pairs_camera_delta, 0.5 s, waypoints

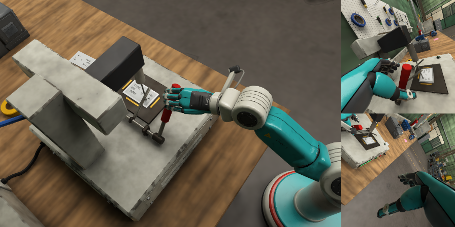R 289 -207 480, 8 49 87, -78 -50 36, 63, tips 10 -8 81, 14 69 82, 3 70 83, -8 70 80, -19 69 68. L 22 -39 578, -35 -7 93, 93 11 35, 54, tips 10 1 82, 14 -63 83, 3 -63 83, -8 -63 80, -19 -64 70. Camera 715, -8 -49 -87

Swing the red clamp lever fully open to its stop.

R: position x=+0 y=+0 z=+0 rotation rx=+0.0 ry=-0.1 rz=+0.0 | L: position x=-21 y=+2 z=+30 rotation rx=+1.9 ry=-2.3 rz=-1.7 grip=+1 thumb thumb_x=+0 thumb_y=+0 thumb_z=+0 index index_x=+0 index_y=+0 index_z=+0 middle middle_x=+0 middle_y=+0 middle_z=+0 ring ring_x=+0 ring_y=+0 ring_z=+0
